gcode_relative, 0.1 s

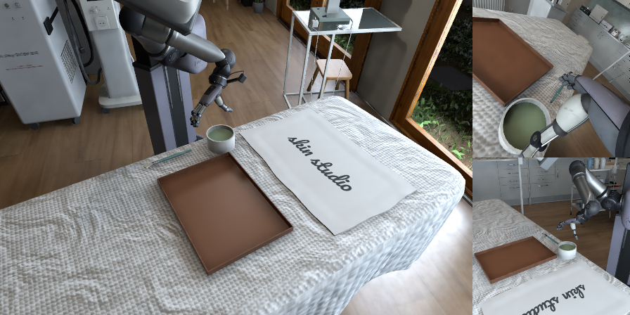R 397 -308 111, 29 -11 -95, -37 -93 0, 81, tips 13 -31 89, 18 110 90, 3 111 91, -11 111 88. Camera 905 -1013 727, -38 64 -67, 86 51 0

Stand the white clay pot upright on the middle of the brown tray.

G91 G1 X4.7 Y4.4 Z-10.8 A-0.2 B0.4 C0.5 S80.6
